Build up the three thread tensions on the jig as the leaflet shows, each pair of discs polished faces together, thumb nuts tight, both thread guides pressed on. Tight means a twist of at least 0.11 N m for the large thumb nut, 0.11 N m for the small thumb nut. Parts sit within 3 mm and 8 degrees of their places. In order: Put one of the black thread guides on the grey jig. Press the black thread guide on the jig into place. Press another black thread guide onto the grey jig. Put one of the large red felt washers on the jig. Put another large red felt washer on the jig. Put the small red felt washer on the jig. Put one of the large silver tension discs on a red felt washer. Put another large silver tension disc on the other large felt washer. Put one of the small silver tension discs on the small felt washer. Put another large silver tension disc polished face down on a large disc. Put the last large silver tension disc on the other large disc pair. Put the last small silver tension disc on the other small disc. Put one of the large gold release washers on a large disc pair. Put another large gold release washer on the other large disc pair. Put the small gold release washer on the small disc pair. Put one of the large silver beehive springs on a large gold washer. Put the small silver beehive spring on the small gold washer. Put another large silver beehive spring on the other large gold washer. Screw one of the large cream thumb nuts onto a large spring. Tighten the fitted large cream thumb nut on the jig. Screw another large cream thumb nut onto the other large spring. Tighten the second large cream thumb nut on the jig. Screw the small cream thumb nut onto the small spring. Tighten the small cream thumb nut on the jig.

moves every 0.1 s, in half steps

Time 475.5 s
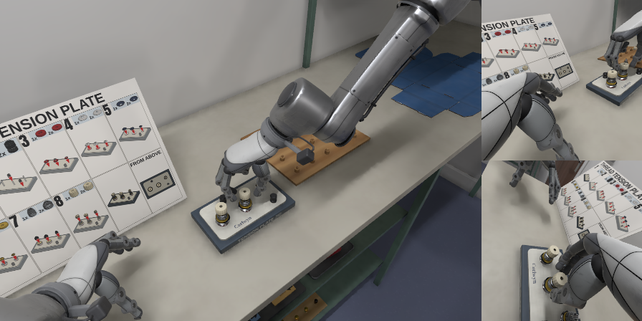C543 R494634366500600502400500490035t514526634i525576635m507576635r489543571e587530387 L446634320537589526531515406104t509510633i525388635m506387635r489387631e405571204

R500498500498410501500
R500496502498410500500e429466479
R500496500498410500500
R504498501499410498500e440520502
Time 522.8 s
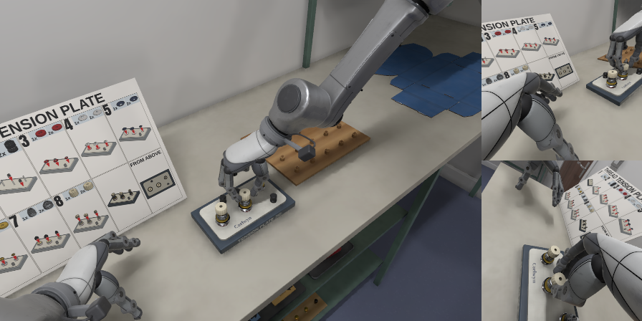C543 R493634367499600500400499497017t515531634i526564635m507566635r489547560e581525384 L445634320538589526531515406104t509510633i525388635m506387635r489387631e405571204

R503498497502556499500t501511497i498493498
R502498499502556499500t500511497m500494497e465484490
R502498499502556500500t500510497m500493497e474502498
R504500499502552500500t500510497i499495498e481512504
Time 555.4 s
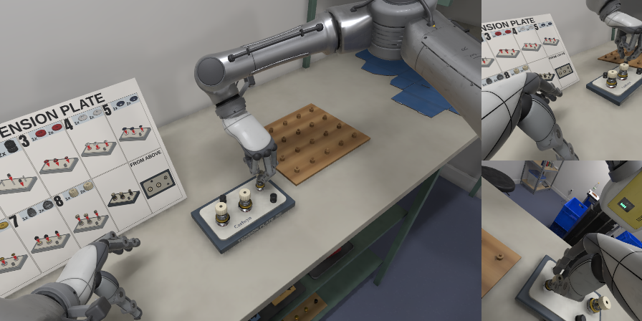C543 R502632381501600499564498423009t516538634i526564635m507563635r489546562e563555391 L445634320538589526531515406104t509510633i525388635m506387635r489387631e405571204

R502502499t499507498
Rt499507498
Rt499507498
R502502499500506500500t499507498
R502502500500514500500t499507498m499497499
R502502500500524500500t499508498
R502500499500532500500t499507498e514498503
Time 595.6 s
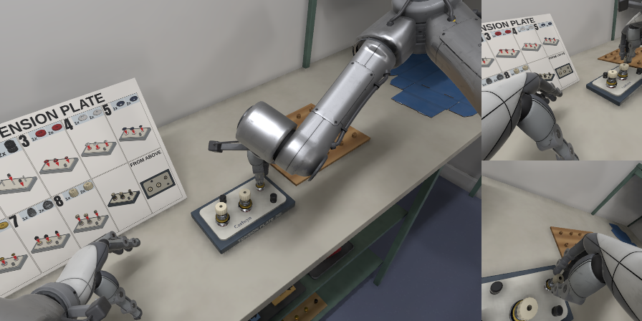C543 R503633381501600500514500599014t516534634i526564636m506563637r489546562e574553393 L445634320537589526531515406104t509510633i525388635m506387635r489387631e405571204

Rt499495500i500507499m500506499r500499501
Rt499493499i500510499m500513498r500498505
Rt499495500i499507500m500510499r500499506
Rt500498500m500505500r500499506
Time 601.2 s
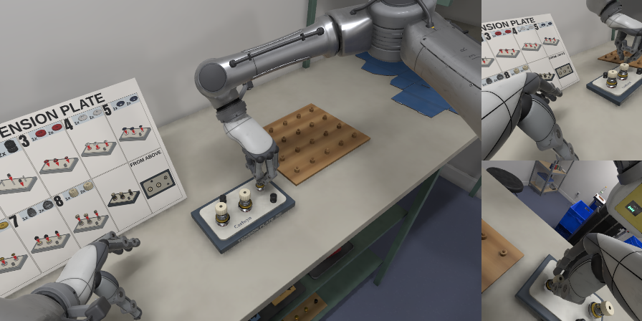C543 R503634380500600499567500426010t516535634i525562635m506562635r489543568e563556391 L445634320538589526531515406104t509510633i525388635m506387635r489387631e405571204

R504498499500544502500t500505499r500500497
R504498499500552500500r500501497
R504498499500554500500t500506498
R504498499500554500500t500507498i499497499r500501498e534496506
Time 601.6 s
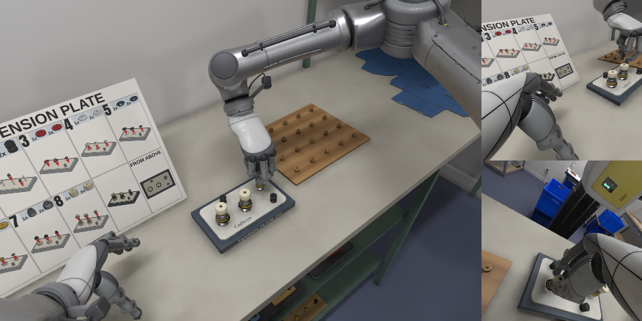C543 R503634380499600500537500407010t516535634i526561635m506562635r489544565e569555392 L445634320538589526531515406104t509510633i525388635m506387635r489387631e405571204

R504498499500554502500t500507498i499496499m500497499r500501498
R502498499500554502500t500508498r500501498
R502498499500554502500t500507498r500501498e538494503
R502500499500554502500t500508498
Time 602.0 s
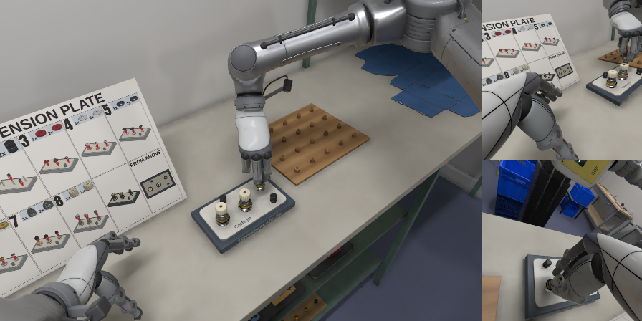C543 R503634380499600500499500400009t516536634i526561635m506561635r489545563e578553393 L445634320538589526531515406104t509510633i525388635m506387635r489387631e405571204

R502498499500556502500t500507498
R504498499498556501500t500507498e543488500
R504498499498554501500t500507498
R502498499500554500500t500507498
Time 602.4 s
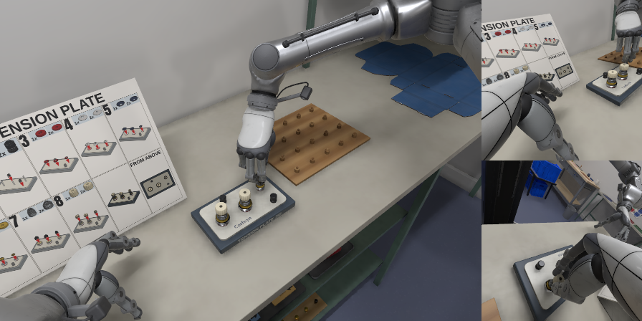C543 R503634381499600500460500408009t516536634i526561635m506562635r489546562e587550393 L445634320538589526531515406104t509510633i525388635m506387635r489387631e405571204

R503498497500554500500t500507498
R503498497500554502500t500507498
R503498497501554502500t500508498e533472491
R502498499502554500500t500508498
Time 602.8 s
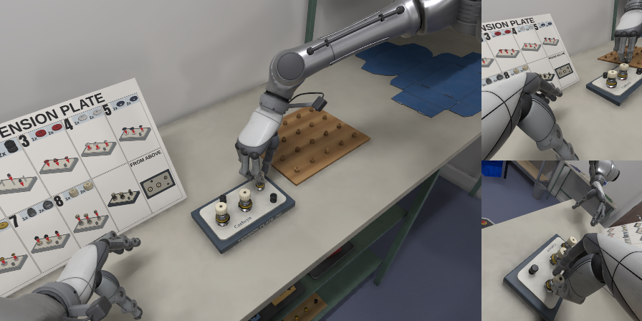C543 R502634381499600501428500430009t516536634i526561635m506562635r489546562e595546392 L446634320538589526531515406104t509510633i525388635m506387635r489387631e405571204

R502500499502554500500t500507498
R502500499500554502500t500507498e508452485
R504500499501556502500t500507498e494438480
R504500501502552500500t500507498e486440480
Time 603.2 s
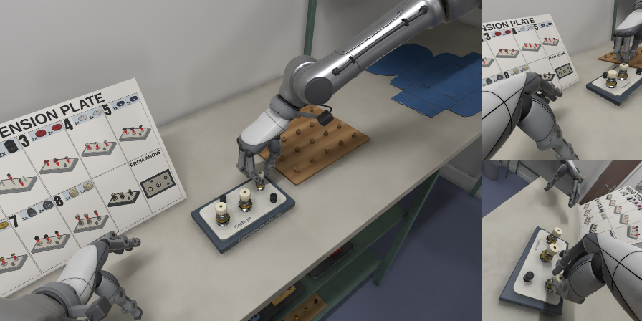C543 R503634381500600501407500463009t516537634i526562636m506562635r489546562e597535388 L446634320538589526531515406104t509510633i525388635m506387635r489387631e405571204

R502498499500542500500t499506498i498495498e493466486
R503500497500534502500t499506498
R503500497500534502500t499506498
R503500497500544502500t499507498
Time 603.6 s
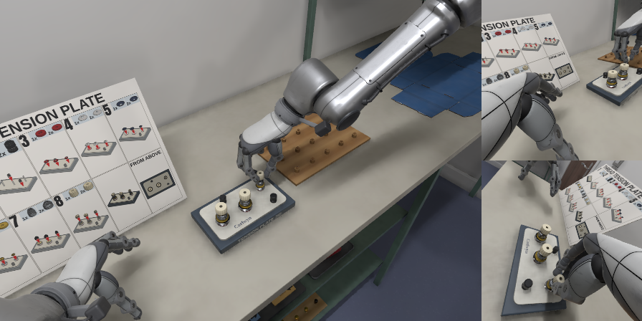C543 R502634381500600501401501485009t516536634i526561635m506562635r489546562e601534387 L445634320538589526531515406104t509510633i525388635m506387635r489387631e405571204

R505500497500552502500t499507498i499496499
R505500497501556502500t499507498
R502500499502556500500t499506499
R500500498500554500500t499506499i499494498
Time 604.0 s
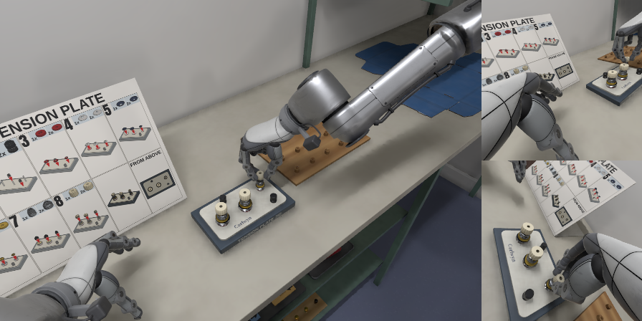C543 R503634381501600501404500528009t516536634i526562636m506562635r489546562e608548390 L445634320537589526531515406104t509510633i525388635m506387635r489387631e405571204

R500500498500554502500t499506499e483524510
R502498499500554500500t499507498
R502498499502554500500t499507498
R502498499502554500500t499507498
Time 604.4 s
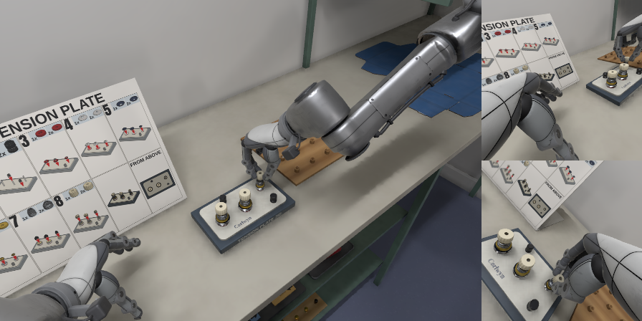C543 R503634381500600501422499562009t516536634i526561635m506562635r489546562e604552392 L445634320538589526531515406104t509510633i525388635m506387635r489387631e405571204

R502498499500556500500t499507498
R502498499500554498500t499507498e445504507
R502498499500554498500t499507498
R502498499500554498500t499507498
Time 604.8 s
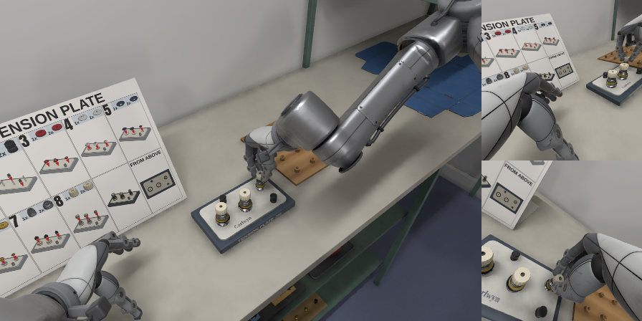C543 R503634381500600500447500585009t516536634i526561635m506562635r489546562e595554393 L445634320537589526531515406104t509510633i525388635m506387635r489387631e405571204

R502496499500554498500t499507498
R502498499500554498500t499507498e436498501
R500498498502554499500t499507498
R502498499502554499500t499507498
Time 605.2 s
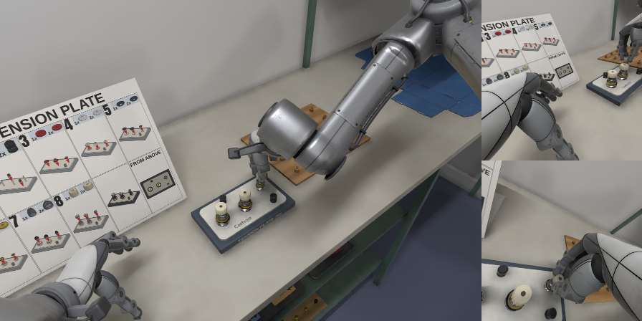C543 R503634381501600500489500599009t516536634i526561635m506562635r489546562e583554394 L445634320537589526531515406104t509510633i525388635m506387635r489387631e405571204

R502498499500550498500t499506498i499496499
R502498499500540500500t498506498m500498499
R502498499500526500500t498506498e470498495
R502498499500512500500t499506498
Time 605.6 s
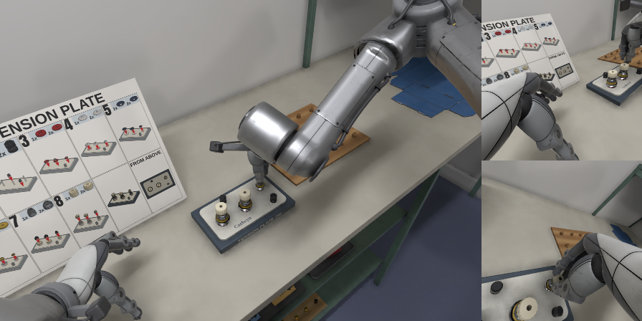C543 R503634381501600500514500599009t516536634i526562636m506562635r489546562e575555393 L445634320537589526531515406104t509510633i525388635m506387635r489387631e405571204

Rt499505499r500500501
Rt499505499
Rt499505499r500499502
Rt499503499i499498499m500499500r500500501
Rt500501500i500499500r500500499
Rt500499500i500501500m500501500
hold
Rt500499500i500501500m500501500
Rt500499500i500501500m500502500
Rt499496500i500504500m500504500
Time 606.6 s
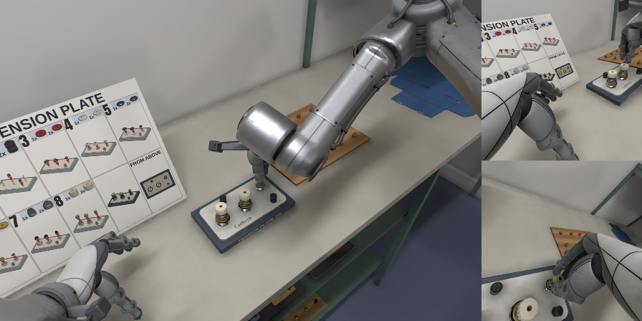C543 R503633381501600500514500599013t516534634i526563636m506564636r489545562e575554393 L445634320538589526531515406104t509510633i525388635m506387635r489387631e405571204

Rt499493499i500511499m500509499r500499503
Rt499494500m500508500r500499506
Rt500497500i499506500r500499506
Rr500499505
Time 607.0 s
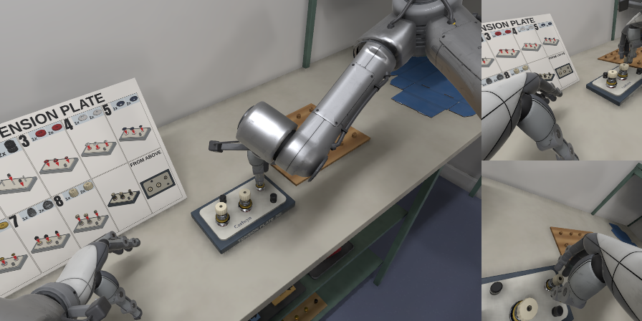C543 R503633381501600500514500599029t515528634i526574635m507572635r489544567e575554393 L445634320538589526531515406104t509510633i525388635m506387635r489387631e405571204

Rt500501500r500499503
R502498500500494500500i500499500
R502500500500478500500r500500501
R502500499500456500500r500500501
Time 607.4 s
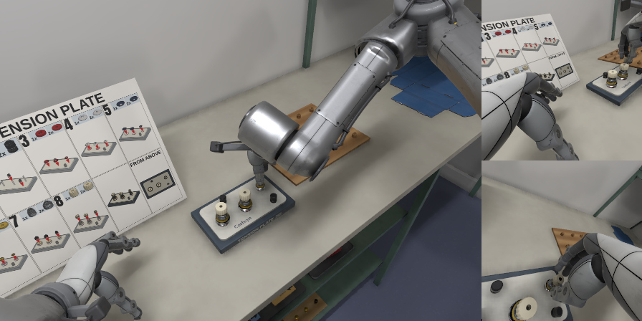C543 R503633381501600500511500599028t515529634i525573636m507573636r489543570e576555393 L445634320538589526531515406104t509510633i525388635m506387635r489387631e405571204

R504500499500434500500
R504500499500420500500e580496502
R504500499500412502500
R502498499500412502500
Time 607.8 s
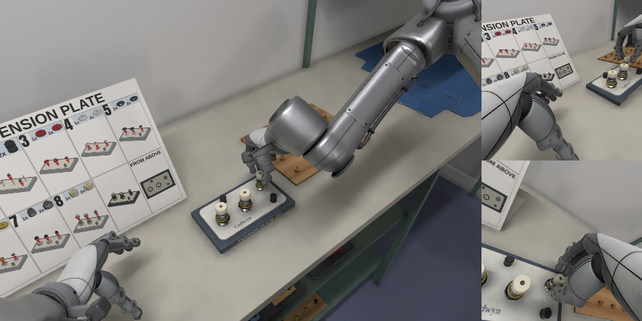C543 R503634381502600501456500590028t515529634i526573636m506573636r489543571e591554394 L445634320538589526531515406104t509510633i525388635m506387635r489387631e405571204

R502498499500412502500e584492491
R502498499500410502500
R502498499500410502500
R502500499498412501500e538470486
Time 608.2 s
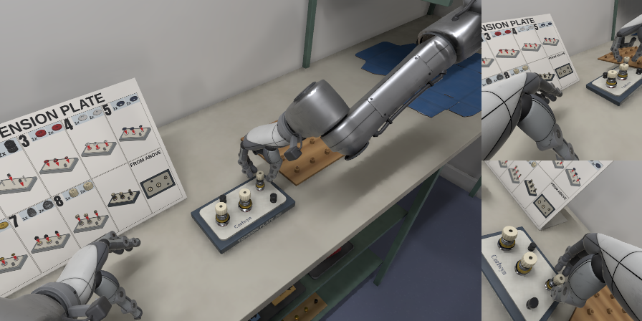C543 R503634381502600502412501547028t515529634i526573636m506573636r489543571e606552391 L446634320538589526531515406104t509510633i525388635m506387635r489387631e405571204

R502498499498412501500
R500496498498418501500
R500494500497440503500e466434488
R500494500498462501500
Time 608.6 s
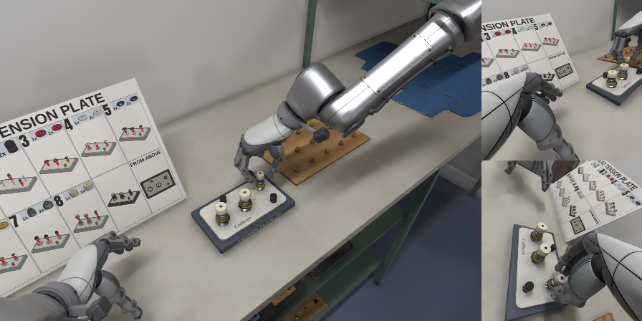C543 R503634381500600501400500493028t515529634i526573636m506573636r489543571e605540389 L445634320537589526531515406104t509510633i525388635m506387635r489387631e405571204

R500496498500472500500
R502498500500474500500
R501498502500474500500e446450487
R500496500502474500500
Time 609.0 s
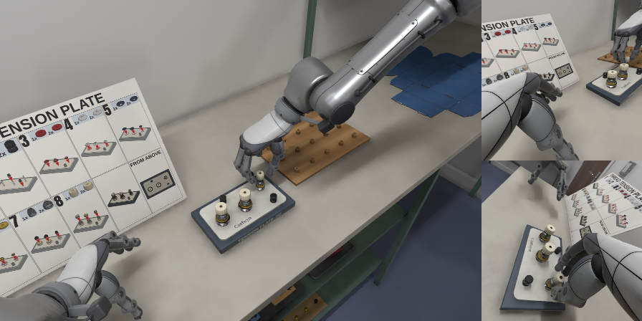C543 R503634382499600501403499474028t515529634i526573636m506573636r489543571e596529386 L445634320537589526531515406104t509510633i525388635m506387635r489387631e405571204

R499500494500460498500
R502500499500442498500
R504498499499428498500e492580527
R503496497498418500500
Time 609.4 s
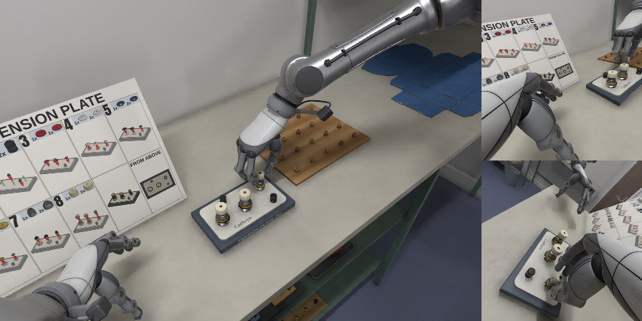C543 R503634381499600502420500440028t515529634i526573636m506573636r489543571e598542390 L446634320537589526531515406104t509510633i525388635m506387635r489387631e405571204

R499496494498414500500e444554518
R499498496499412498500
R500498500500410498500e420536510
R502500500500410498500
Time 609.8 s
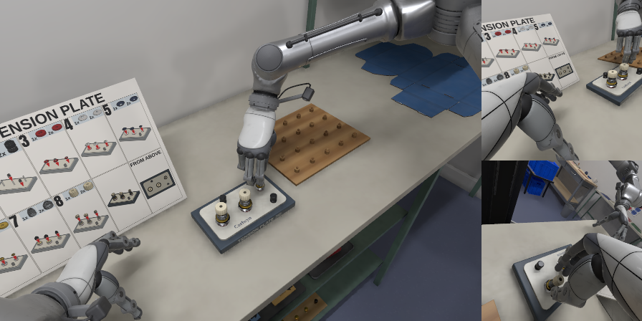C543 R503634380498600500462500407028t515529634i526573636m506573636r489543571e587551393 L445634320537589526531515406104t509510633i525388635m506387635r489387631e405571204

R502500500500412498500
R502502499501412496500e417520495
R502500499503412497500
R500498500502412499500
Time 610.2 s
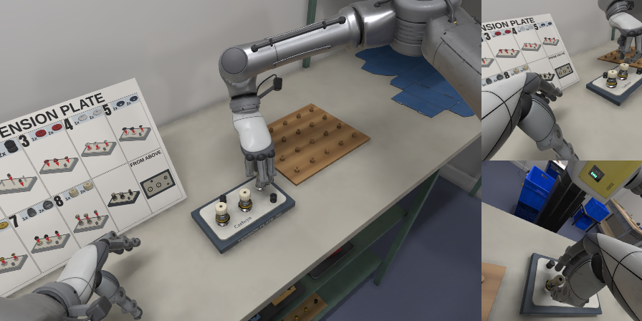C543 R503634380498600499532499405028t515529634i526573636m506573636r489543571e572555393 L445634320537589526531515406104t509510633i525388635m506387635r489387631e405571204

R502500500502418499500e435510489
R502500500502436499500
R502498500503458497500
R502498500502480499500
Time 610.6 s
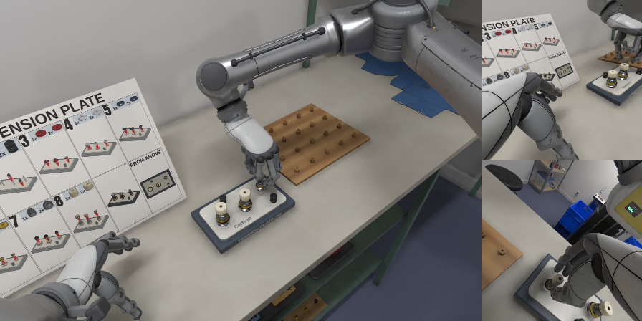C543 R503634380498600498569500428028t515529634i526573636m506573636r489543571e563556391 L445634320538589526531515406104t509510633i525388635m506387635r489387631e405571204

hold
R504500501
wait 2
Rt500501500i500498500m500498500
Rt501504500i500495500m500495500
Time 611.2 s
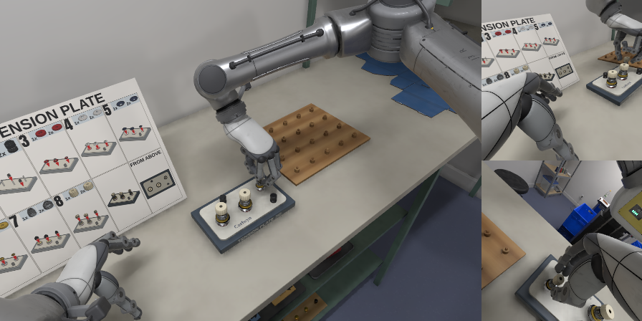C543 R503634381499600499573500431027t515529634i526572636m506572636r489543571e563556391 L445634320537589526531515406104t509510633i525388635m506387635r489387631e405571204

Rt501505500i500494500m500494500
Ri500494500m500494500
Rt501504500i500494500m500494500
Rt501504500i500494500m500494500
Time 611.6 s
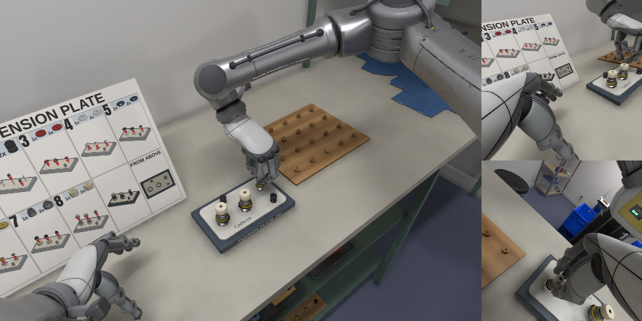C543 R503634381499600499573500431015t516534634i526565636m506565636r489543571e563556391 L445634320538589526531515406104t509510633i525388635m506387635r489387631e405571204

Ri500494499m500494499
Rt500499500i500493499m500499499
Rt500504499i499497499m500498499
Rt501508497i499497498m500497498r500500497
Rt501506498i499499499m500497499
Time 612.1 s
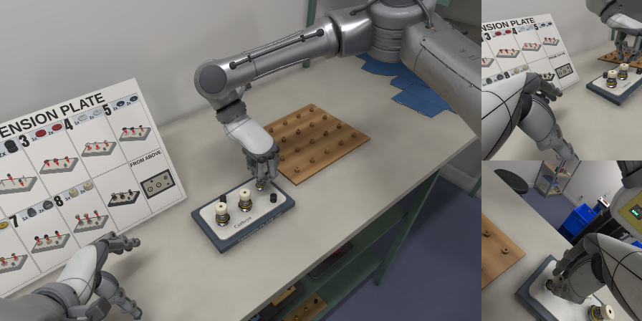C543 R503634381499600499573500431010t516535634i526562636m507562635r489543571e563556391 L445634320537589526531515406104t509510633i525388635m506387635r489387631e405571204

Rt500505499i499498499r500500497
Rt500504499r500500497
R502498499500510500500t500504499i499497499
R502498499500522500500
